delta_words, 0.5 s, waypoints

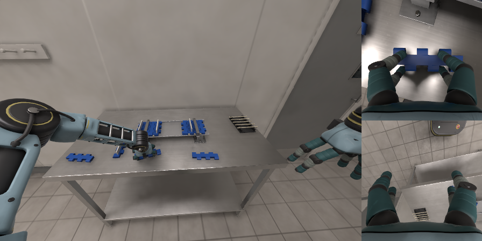R 396 294 207, 0 100 0, -99 0 14, 112, tips 19 -66 131, 19 66 131, -19 66 131, -19 -66 131. L -205 550 467, -15 89 43, 94 0 34, 59, tips 19 38 131, 19 -37 131, -19 -43 131, -19 44 131. Base. Camera 572, 0 56 83, 100 0 0

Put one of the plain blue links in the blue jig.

R away 1 tipaway 0i500500500 L up 15 away 2 tipaway 0 close 31t500485497i500521497m500522498r500479498
